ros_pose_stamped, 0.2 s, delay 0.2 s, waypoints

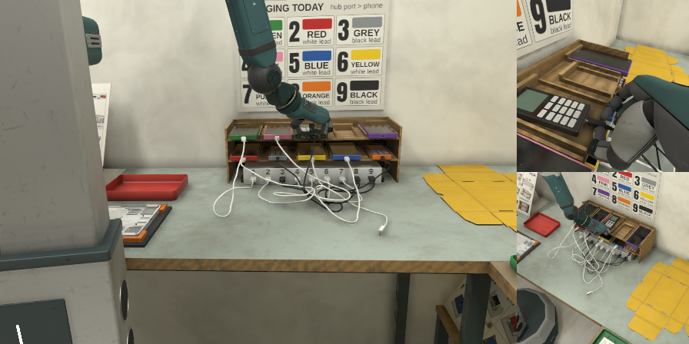R 336 -558 941, 53 -11 -84, -22 -97 -2, 6, tips 17 32 107, 18 61 108, 7 45 66. Base. Camera -712 -262 1178, 95 -14 -29, -15 -99 -3
pose: {position: {x: 0.3364, y: -0.5578, z: 0.9410}, orientation: {x: 0.953, y: -0.110, z: 0.280, w: 0.024}}
gripper: {position: 0.0056}
thumb: {thumb_x: 0.0166, thumb_y: 0.0320, thumb_z: 0.1067}
index: {index_x: 0.0182, index_y: 0.0605, index_z: 0.1082}
middle: {middle_x: 0.0065, middle_y: 0.0447, middle_z: 0.0656}
base: {forward: 0.0000, left: 0.0000, turn_left: 0.000}

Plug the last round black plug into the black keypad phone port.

pose: {position: {x: 0.3300, y: -0.5560, z: 0.9407}, orientation: {x: 0.953, y: -0.114, z: 0.280, w: 0.025}}
gripper: {position: 0.0052}
thumb: {thumb_x: 0.0170, thumb_y: 0.0330, thumb_z: 0.1064}
index: {index_x: 0.0183, index_y: 0.0611, index_z: 0.1082}
middle: {middle_x: 0.0065, middle_y: 0.0436, middle_z: 0.0736}
base: {forward: 0.0002, left: 0.0000, turn_left: 0.001}
